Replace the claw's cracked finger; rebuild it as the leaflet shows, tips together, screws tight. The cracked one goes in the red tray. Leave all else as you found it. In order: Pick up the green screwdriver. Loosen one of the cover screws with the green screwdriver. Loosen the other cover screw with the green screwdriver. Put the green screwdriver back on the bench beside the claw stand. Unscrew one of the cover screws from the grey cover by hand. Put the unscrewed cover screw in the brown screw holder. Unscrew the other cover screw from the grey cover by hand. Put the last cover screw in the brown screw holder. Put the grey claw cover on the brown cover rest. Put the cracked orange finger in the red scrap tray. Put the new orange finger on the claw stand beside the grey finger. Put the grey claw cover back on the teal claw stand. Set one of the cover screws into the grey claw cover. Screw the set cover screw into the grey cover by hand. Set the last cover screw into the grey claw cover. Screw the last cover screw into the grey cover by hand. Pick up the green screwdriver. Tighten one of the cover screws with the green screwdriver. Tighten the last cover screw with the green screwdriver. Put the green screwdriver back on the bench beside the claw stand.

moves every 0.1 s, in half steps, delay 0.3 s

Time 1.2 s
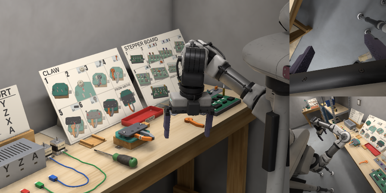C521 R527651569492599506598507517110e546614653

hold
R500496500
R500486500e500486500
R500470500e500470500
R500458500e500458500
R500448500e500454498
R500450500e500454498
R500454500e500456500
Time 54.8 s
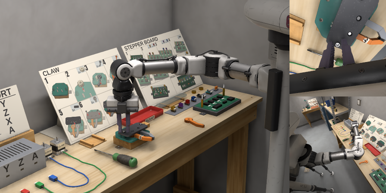C521 R476684652500600500600500495017e562632681

R500500500500620500500
R500500500500620500500
R500500498500620500500e498508498
R500500500500622500500
R500500500500622500500e498508498
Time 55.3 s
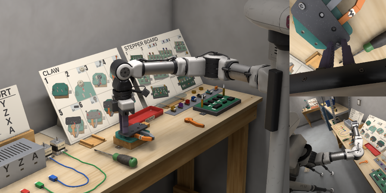C521 R477684652500600500528500404017e562633681

R500502500498620500500
R500500500498620500500e502508500
R500500500500622500500
R500498500500622498500e500508498
R500500500500620500500
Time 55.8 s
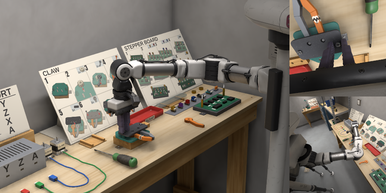C521 R476684652500600500426500433017e562637680

R500500500500620500500e500512498
R500502500500620500500
R500500500500612500483e498514496
R500500500500572500500
hold
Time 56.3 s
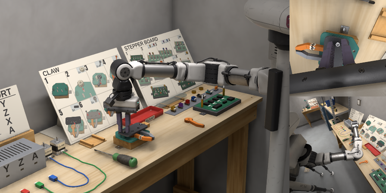C521 R477684652500600500407500538017e561639680

R500500500500504500500
hold
hold
hold
hold
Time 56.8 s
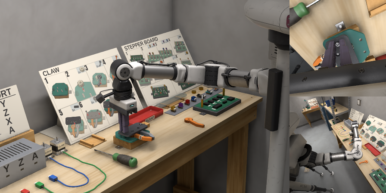C521 R476684652500600500441500580010e561641679

R500500500500450500500
R500500500500400500500e502484504
R500500500500380500500
R500500500500380500500e502484504
R500500500500380500500
R500500500500380500500e504486504
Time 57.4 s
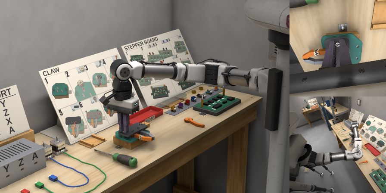C521 R476684652500600500410500545009e561640680

R502500498500378500500
R502500498500378500500e500488502
R502500500500380500500
R502500500500380500500e500488502
R502500500500378500500
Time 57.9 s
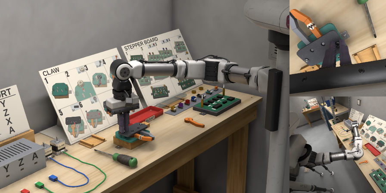C521 R476684652500600500421500439009e561637680

R502500500500378500500e502490502
R502500500500380500500
R502498500500380500500e502488502
R502498500502380500500
R502498500502380500500
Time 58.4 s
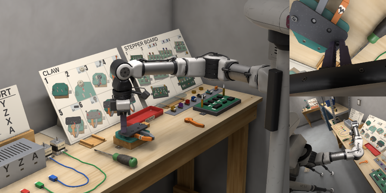C521 R476684652500600500521500402009e562634681

R502498500500378500500e498494500
R502498500500378500500
R502498500502380500500e498490500
R502498500502380500500
R500498500500378500500e504488502
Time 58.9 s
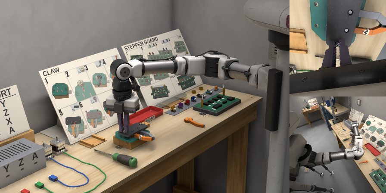C521 R476684652500600499597500477009e562632681

R500498500500378500500
R500500500500380500500
R500500500500380502500e504498502
R500500500500380502500
R500500500500388500500e498490500
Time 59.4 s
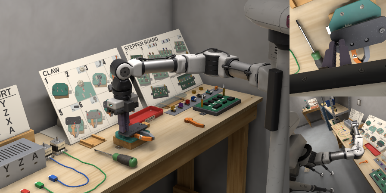C521 R477684652500600500563500578009e562630681

R500500500500428500500
hold
R500500500500496500500
hold
R500500500
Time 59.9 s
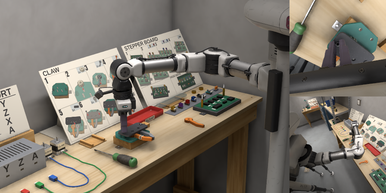C521 R476684652500600500481500598009e562629681

R500498500
R500496500
R500496500
R500496500
R500494500
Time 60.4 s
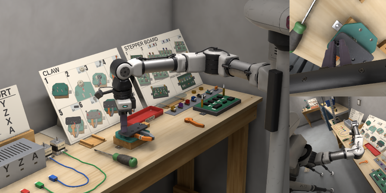C521 R476684652500600500481500598009e562629681

R500492500
R500490500
R500490500
hold
R500498500
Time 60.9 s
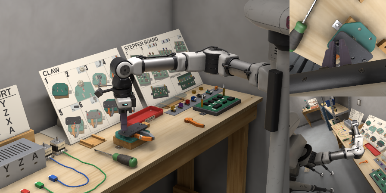C521 R477682652500600500481500598009e562628681

hold
hold
R502484506500502500500
R507472517500508500500
R519476545500526500500
R529490574500544500500
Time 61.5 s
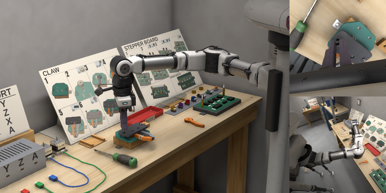C521 R477681652500600500481500598009e562628681

R536498595500556500500e554496530
R539500603500560500500e556494528
R541500605500560500500
R541504603500560498500
R536516593500554498500
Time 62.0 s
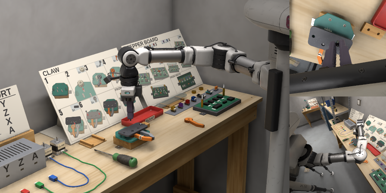C521 R483676669500600500516500599009e570626686

R529532576500544500500
R521548552502530500500e524516508
R512556531502518500500
R505552514500508500500
R502540504
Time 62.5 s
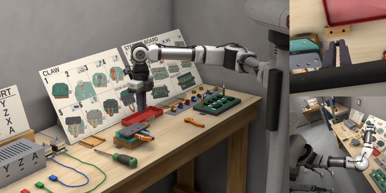C521 R493681693500600499560501580009e582628691

R500522500500500500500
hold
R500500500
hold
R500502500
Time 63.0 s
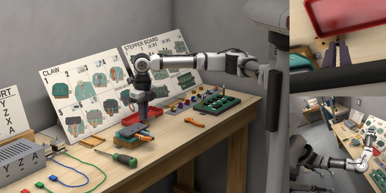C521 R494691696500600500564500576009e584633691

R500504498
R502508498
R502510498500502500500
R502510498
R500510498
R500510500
R500510500
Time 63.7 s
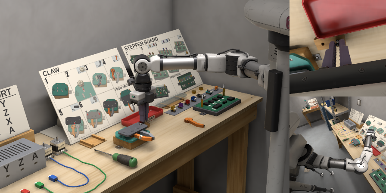C521 R494693695500600500565500576009e584634691

R500508500
R500506500
R500506500
hold
hold
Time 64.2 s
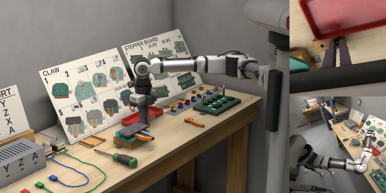C521 R494695695500600500565500576009e584636691

R500502500500500500511
hold
hold
hold
hold
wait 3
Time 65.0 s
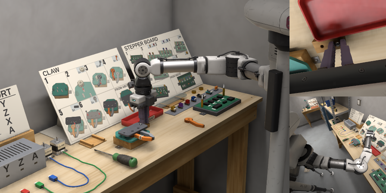C521 R494696695500600500565500576020e584636691

R500480500
R500458500500504500500
R500442498500520500500e504468502
R501438492500538500500e498468502
R499452486500566500500e498478500
R497474482500590500503e498488500
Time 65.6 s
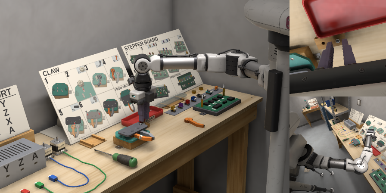C521 R494690695500600500567500574020e584634691

R497488482500602500500e498496500
R499496480500606500500e498504500
R497494480498606500500e496504498
R497496480498606500500e494502500
R497498480500606500500e496500500
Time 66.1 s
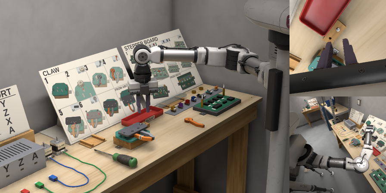C521 R494681691500600500600500510023e584629692

R499500482500608500500e496506498
R497494482498608500500e494504498
R497498480498606500500e492506497
R497500480500606500500e492510497
R497496482500606500500e494504498
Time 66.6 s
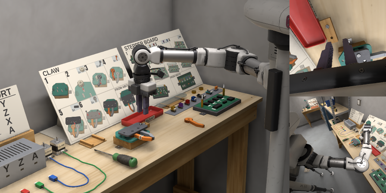C521 R493680686499600500562501422023e583630691

R499496480498606500500e494504498
R499496480498608500500e494506498
R497498480500608500500e492508497
R497498480500606500500e492506497
R497498482498606500500e494506498
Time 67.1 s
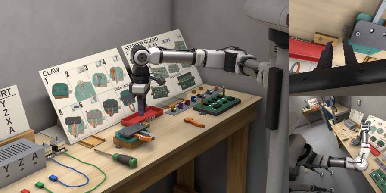C521 R493679680500600500469500405023e582632691

R499496482498606500500e494506498
R499498480500606500500e494506498
R497498480500608500500e494504498
R497496482500608500500e496504498
R497496482500606500500
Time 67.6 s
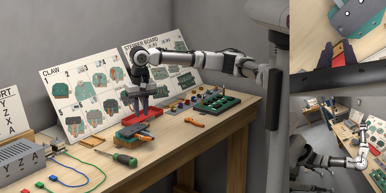C521 R492679675500600500404500474023e580633690

R497502482500598500500
R499508484500584500500
R499518490500554500500e500514498
R500524496500524502500e502508500
R500518500
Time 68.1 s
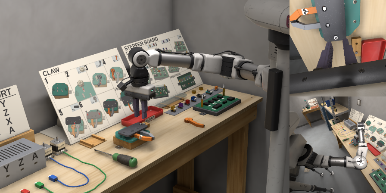C521 R491679670500600500423500563023e578636689

hold
hold
hold
R500502500500504498500
R500504498500510498500
R500504498500514500500
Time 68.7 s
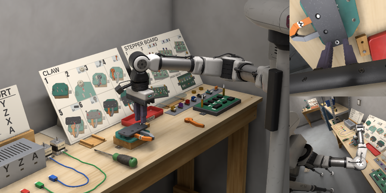C521 R491682669499600500435499576023e579638689

R502504498498520500500
R502504500498518500500
R500506500500512500500
R500508500500506500500
R500508498
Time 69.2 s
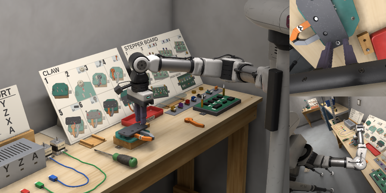C521 R492683669500600500445501583023e579639689

R500508500
R500506500
R500504500
R500506500
hold
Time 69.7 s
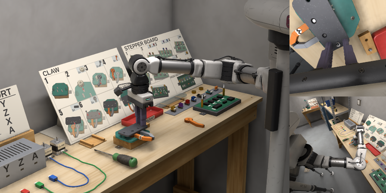C521 R492685669500600499448501585023e579641689

R500500500
hold
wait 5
R498498502502502500477
hold
R500500500
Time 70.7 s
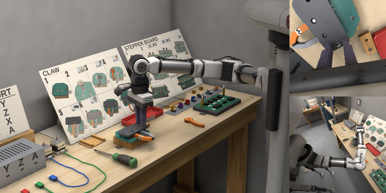C521 R492685669500600500448501585023e579641688

hold
hold
hold
hold
hold
R500500500500450500500
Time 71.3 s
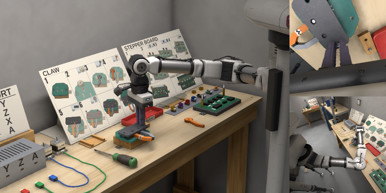C521 R491685669500600500448500586009e578640688

R500500500500400498500e500488502
R500500500500380498500
R500500500500380500500e500486502
R500500500500378500500
R500500500500378500500e500486502
R500500500500380500500
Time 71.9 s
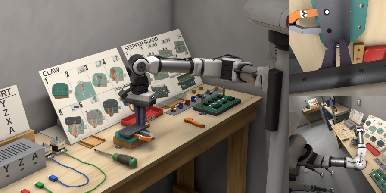C521 R491685669501600501410500543009e578639689

R500500500500380498500e502486502
R500500500500378498500
R500500500500378500500e500486502
R500500500500380500500
R502500500500380500500e502488502
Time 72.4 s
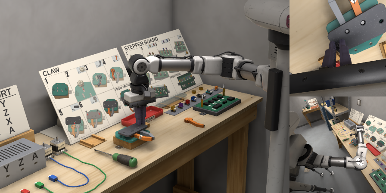C521 R491685669500600500422500437009e579636689

R502500500500380498500
R502500500500380498500
R500500500500378500500e498492500
R500500500500378500500
R500500500500380500500e498492500
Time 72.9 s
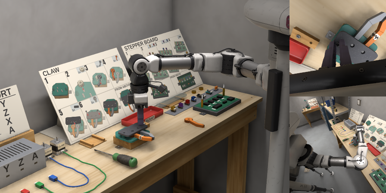C521 R491685669500600500523500403009e579633690

R500500500500380500500
R500500500500378500500e504488502
R500500500500378500500
R500500500500380500500
R500500500500380500500e500494500
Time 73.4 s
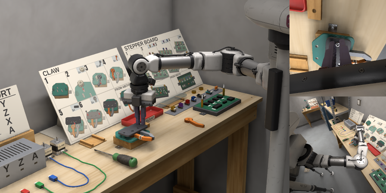C521 R491685669500600500598500478009e579631690

R500500500500380500500
R500500500500378500500e500494500
R500500500500378500500
R500500500500388500510e500496500
R500500500500430500508
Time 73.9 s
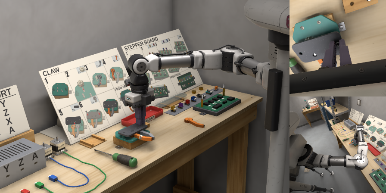C521 R491685669501600500562500579009e579630690

R500500500500474500500
hold
hold
hold
hold
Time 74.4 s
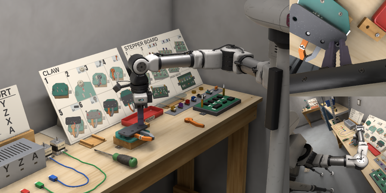C521 R491685669500600500490500599012e579629690

hold
R500500500500550500500e500500500
R500500500500600500500
R500500500500618500500e500504500
R500500500500620500500
R500500500500622500500e500504500
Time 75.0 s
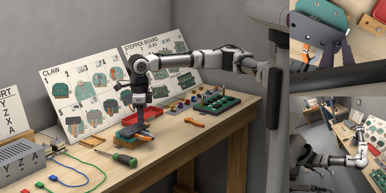C521 R491685669501600500515500599017e579629690

R500500500500622500500
R500502500500620500500e500502500
R500502500500620500500
R500500500500620500500e500502500
R500500500500622500500
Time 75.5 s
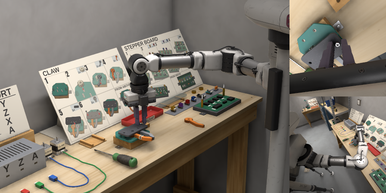C521 R491685669500600500595500530017e579631690

R500498500500622500500e500502500
R500500500500620500500
R500500500500620500500e500504500
R500500500500620500500
R500500500500622500500
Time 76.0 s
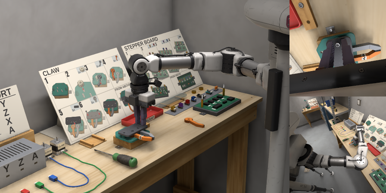C521 R491685669500600500568500427017e579632690

R500500500500622500500e496508498
R500500500500620500500
R500500500500620500500e502504500
R500502500500620500500
R500500500500622500500e498510498
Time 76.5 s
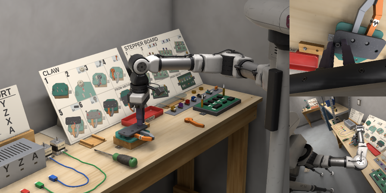C521 R491685669500600500474500403017e579634690

R500500500500622500500
R500500500500620500500e502506500
R500500500500620500500
R500498500500620500500
R500500500500620502500e500512498
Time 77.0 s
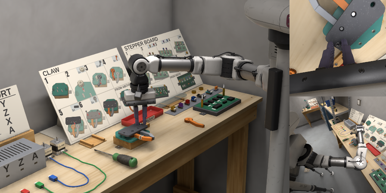C521 R491685669500600500400501492017e579637689

R500502500500614502483
R500500500500572500500
R500500500500526500500
hold
R500500500500500500500
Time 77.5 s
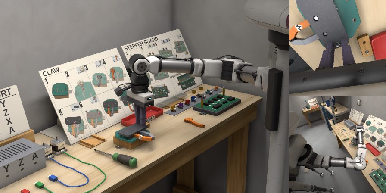C521 R492685669500600500444500583017e579640689

hold
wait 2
R500500500500450500500e502490502
R500500500500400500500
R500500500500380500500e500486502
R500500500500380500500
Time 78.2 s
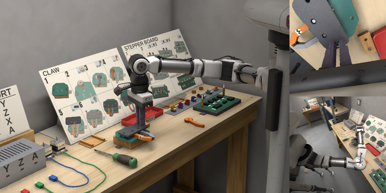C521 R491685669500600500448500586009e578640688

R500500500500380500500e500486502
R500500500500380500500
R500500500500378500500e500488502
R500500500500378500500
R500500500500380500500e500484502
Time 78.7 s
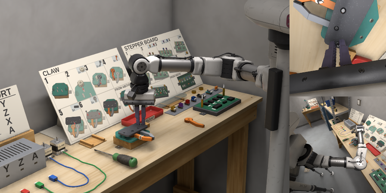C521 R491685669500600500401500511009e579637689

R500500500500380500500
R502500500502380500500
R502500500502378500500e502490502
R500500500500378500500
R500500500500380498500e498490500
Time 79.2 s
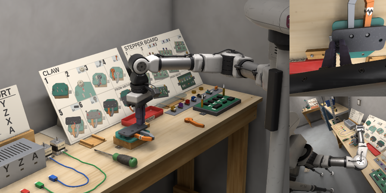C521 R491685669500600500457500410009e579634690

R500500500500380498500
R502500500500378500500e498492500
R500500500500378500500
R500500500500380500500e500492500
R500500500500380500500
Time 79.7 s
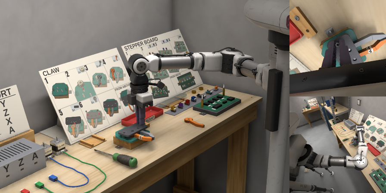C521 R491685669500600500563500422009e579632690

R500500500500380500500e504490502
R500500500500380500500
R500500500500378500500e500498500
R500500500500378500500
R500500500500380502500e500494500
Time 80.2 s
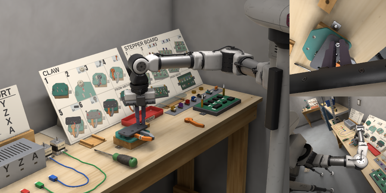C521 R491684669501600500597499523009e579630690

R500500500500380500500
R500500500500386500510e502492502
R500500500500428500508
R500500500500474500500
hold
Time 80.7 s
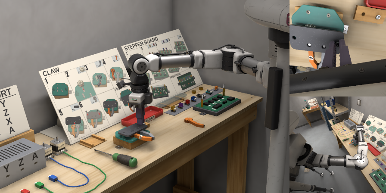C521 R491684669500600500522500598009e579629690

hold
hold
hold
hold
R500500500500550500500
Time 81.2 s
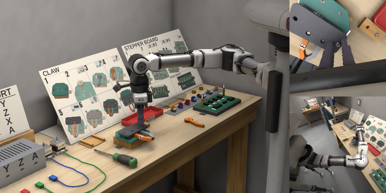C521 R491684669500600500490500599017e579629690

R500500500500600500500e500500500
R500500500500620500500
R500500500500620500500
R500500500500620500500e500500500
R500500500500620500500
R500500500500622500500
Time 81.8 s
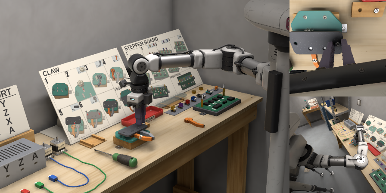C521 R491684669500600500556500583017e579629690

R500500500500622500500e500502500
R500500500500620500500
R500500500500620500500e500500500
R500500500500622500500
R500500500500622500500e500502500
